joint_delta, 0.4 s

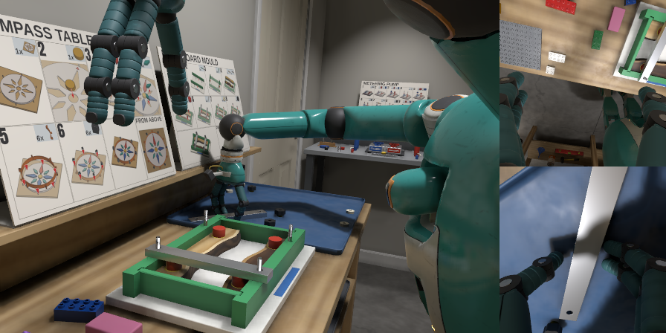R joints 78 64 -62 80 85 -87 66, 552 -320 881, 0 0 -100, 84 -55 0, 45, tips 0 -31 145, 12 32 147, -12 30 146. L joints 115 79 -66 83 -72 116 -54, 470 337 1199, 0 0 -100, 0 -100 0, 126, tips 0 75 145, 12 -74 147, -12 -74 147. Torso joints 459. Base. Camera 298 702 1218, 19 -96 -19, -98 -20 5

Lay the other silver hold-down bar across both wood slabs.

R501499500500500499501484t500502500i500495500m500497500 B500500500
